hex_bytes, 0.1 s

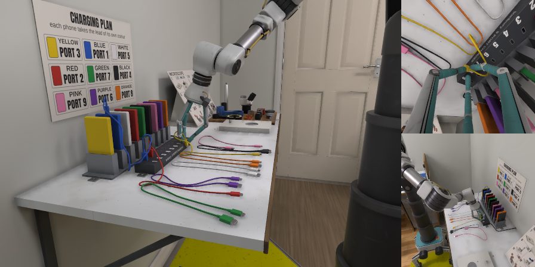R -58 245 888, -28 94 18, -94 -31 15, 16, tips 0 -12 201, 15 3 198, -14 8 200. Base. Camera 286, 0 25 97, 100 2 0

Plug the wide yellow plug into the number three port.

800800800800800800E7E8008008007CF821818800800800800800800
